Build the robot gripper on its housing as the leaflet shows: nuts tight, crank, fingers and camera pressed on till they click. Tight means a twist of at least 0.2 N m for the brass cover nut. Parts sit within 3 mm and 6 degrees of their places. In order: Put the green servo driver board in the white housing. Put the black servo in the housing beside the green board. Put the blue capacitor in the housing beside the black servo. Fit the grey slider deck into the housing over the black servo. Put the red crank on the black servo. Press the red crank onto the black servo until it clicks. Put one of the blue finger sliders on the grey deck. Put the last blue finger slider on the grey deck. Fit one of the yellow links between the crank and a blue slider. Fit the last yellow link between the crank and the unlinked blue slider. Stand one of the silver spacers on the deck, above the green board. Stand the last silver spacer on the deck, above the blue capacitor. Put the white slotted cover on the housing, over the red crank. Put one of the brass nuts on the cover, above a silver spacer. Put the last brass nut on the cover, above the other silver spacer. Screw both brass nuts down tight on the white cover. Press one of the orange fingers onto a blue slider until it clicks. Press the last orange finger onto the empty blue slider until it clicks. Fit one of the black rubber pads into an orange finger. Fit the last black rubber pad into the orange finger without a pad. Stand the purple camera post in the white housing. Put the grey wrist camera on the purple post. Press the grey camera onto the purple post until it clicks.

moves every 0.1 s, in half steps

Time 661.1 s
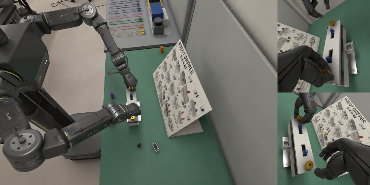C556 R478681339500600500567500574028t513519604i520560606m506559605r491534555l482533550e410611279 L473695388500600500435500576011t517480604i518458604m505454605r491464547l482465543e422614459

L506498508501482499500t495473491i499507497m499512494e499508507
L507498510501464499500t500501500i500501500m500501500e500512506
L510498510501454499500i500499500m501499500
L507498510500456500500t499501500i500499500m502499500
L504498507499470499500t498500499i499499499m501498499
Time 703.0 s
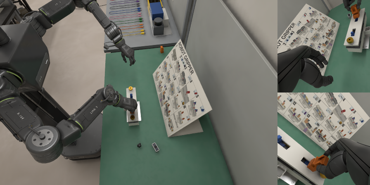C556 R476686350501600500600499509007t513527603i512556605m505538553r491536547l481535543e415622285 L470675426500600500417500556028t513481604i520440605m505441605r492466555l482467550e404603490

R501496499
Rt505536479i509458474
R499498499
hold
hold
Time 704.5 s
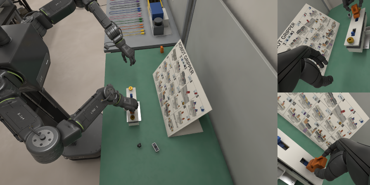C556 R476685350500600500600500509020t513517604i513563605m505537557r491535549l481534545e415621285 L471675426500600500417500556028t513481604i520440605m505441605r492466555l482467550e404603490

R497462500i500499500m500500505r500500504l501500503e499478496
R497446500t500501500m500499504r500500502e499470496
R499434499t500501500m500499503r500500502l500500501e499466496
R499442490m500500502l500500501
R500458483l500500501
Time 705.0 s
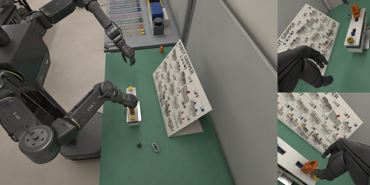C556 R476676350500600500600500509019t513517604i513562605m505536562r491534553l482533548e414616284 L471675426500600500417500556028t513481604i520440605m505441605r492466555l482467550e404602490

R500478483r500500502l500500501
hold
R497496494
Rl501500501
R497498500
hold
Rl500499500
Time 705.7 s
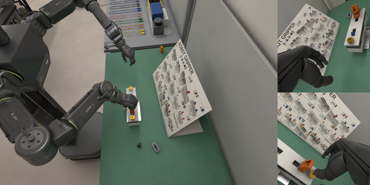C556 R476673348500600500600500509019t513517604i513562605m505537562r491534555l482533550e413615282 L471675426500600500417500556028t513481604i520440605m505441605r492466555l482467550e404602490

Lt500503501i500496501m500503498
Lt499512502i498486502m499514489
Lt499521501i496477500m499521474
Lt500524498i495477497m500518467
Lt500517497i495485496m501508475
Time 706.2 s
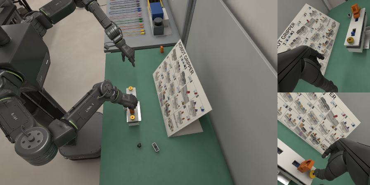C556 R477673348500600500600500509019t513517604i513562605m505537562r491534555l482532550e413615282 L471675426500600500417500556049t512502606i516418606m504462579r492466555l482467550e404602490

Lm501501485
Lm501500493
Lm500500496
hold
hold
R486496483 L486498520t501499501i500505502
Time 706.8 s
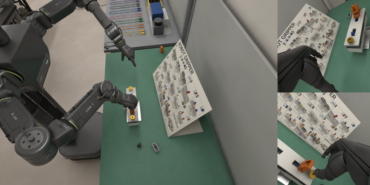C556 R477673348500600500600500509019t513517604i513562605m505537562r491534555l482532550e413615282 L471675426500600500417500556061t512510603i513411604m505463563r492466555l482467550e404602490

R472494461 L472496543500502500500t501493501i500513502
R452490430 L451498575500508500500t500488501i500517501
R433490406 L431500601500514500500t500488501i500512500e411522578
R419490386 L419508622500522500500i500510500e390536588
R412492373 L412514635500528500500t500496499i500505500
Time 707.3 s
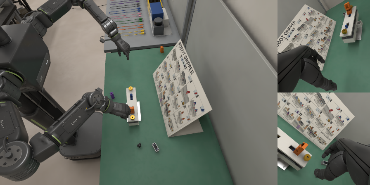C556 R467672333501600500600499509019t513517604i513562605m505537562r491534555l482532550e401615272 L461675441500600500421500562036t513496606i513431606m505463563r492466555l482467550e392605501

R407496366 L407524642500534500500t500496498i500505500
R407498363 L406530643500536500500t500492499i500505500
R406502362 L406536643500538500500t500490500
R406502362 L407542642500538500500t500495500i500507499
R406506362e326516477 L409550640500538500500t501481497i502521495m500500498r500500498l500500499
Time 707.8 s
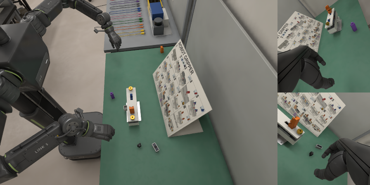C556 R451672310501600500600499509019t513517604i513562605m505537562r491534555l482532550e371616258 L446681465501600500435500576024t513487605i513438605m505464563r492466555l482467550e368614513

R406508365 L410556639500534500500t500498500i500499500m501500500r500500501l500501500
R412510373 L419560628500528500500m500500501r500500501l500500501
R420512387 L428560612501520501500t499506501m500500501l500500501
R439512408 L444554588
R454510432 L461544562501506501500
